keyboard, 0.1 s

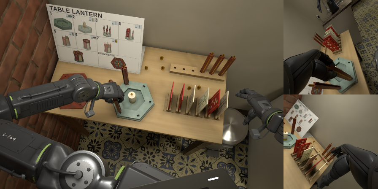R 336 754 225, -15 98 10, -13 -12 98, 81, tips 13 -10 103, 18 89 104, 3 90 105, -11 90 102, -24 88 86. L -104 855 287, 0 100 0, -95 0 -32, 10, tips 13 -26 105, 20 -51 105, 6 -48 105, -8 -34 53, -18 -33 48. Base. Camera 1063, 0 94 34, 100 0 0

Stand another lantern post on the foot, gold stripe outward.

L> d1 x4
